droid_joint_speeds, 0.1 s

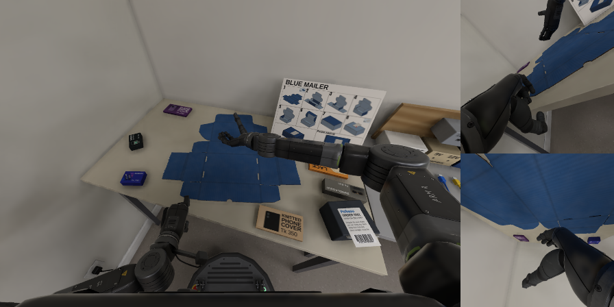R joints 72 30 -96 88 8 -18 -86, 620 -1 956, 85 49 21, -2 42 -91, 94, tips 15 -8 124, 21 101 125, 4 101 126, -13 102 122, -28 101 104. L joints -5 47 -60 136 -45 -71 80, 291 153 822, 44 -1 -90, -90 1 -44, 28, tips 16 -17 107, 16 -77 108, 6 -44 74, -10 -40 66, -21 -39 60. Torso joints 323. Base. Head 0 49. Camera 79 0 1410, 64 0 -76, 0 -100 0

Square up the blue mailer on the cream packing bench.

[-0.48, -0.25, 0.86, 0.01, 1.09, -0.81, 0.44, 0.03, 0.000, 0.000, 0.000, 0.000, 0.000, 0.000, 0.000, 0.000, 0.000, 0.000, 0.000, 0.000, 0.000, 0.000, 0.000, 0.00, 0.00, 0.00, 0.01, 0.00, -0.01, -0.01, 0.70, 0.000, 0.000, 0.000, 0.000, 0.000, 0.000, 0.000, 0.000, 0.000, 0.000, 0.000, 0.000, 0.000, 0.000, 0.000, -0.002, 0.000, 0.000, 0.00, 0.00, 0.00]
